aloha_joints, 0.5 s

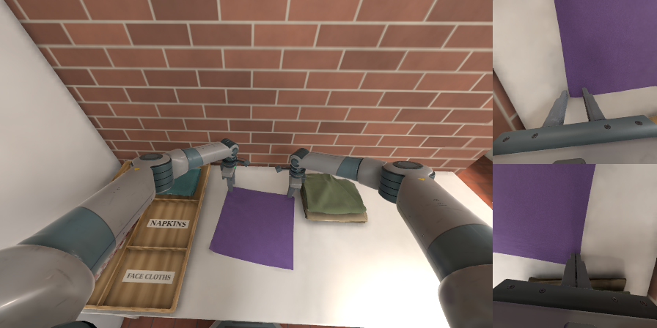R joints 68 26 -99 68 78 -66 -36, 681 -204 824, 0 0 -100, 99 -14 0, 1. L joints 67 10 -93 47 78 -71 -59, 725 100 830, -2 0 -100, -99 16 2, 37. Torso joints 863. Base. Head 2 45. Camera 139 2 1590, 70 2 -71, 3 -100 0
[1.177, 0.169, -1.620, 0.824, 1.364, -1.240, -1.027, 0.29, 1.195, 0.459, -1.720, 1.187, 1.355, -1.155, -0.632, 0.01, 0.863, 0.000, 0.000, 0.000, 0.033, 0.786]

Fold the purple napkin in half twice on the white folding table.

[1.144, 0.130, -1.614, 0.732, 1.355, -1.207, -1.082, 0.27, 1.194, 0.457, -1.719, 1.180, 1.357, -1.155, -0.636, 0.00, 0.863, 0.000, 0.000, 0.000, 0.032, 0.786]
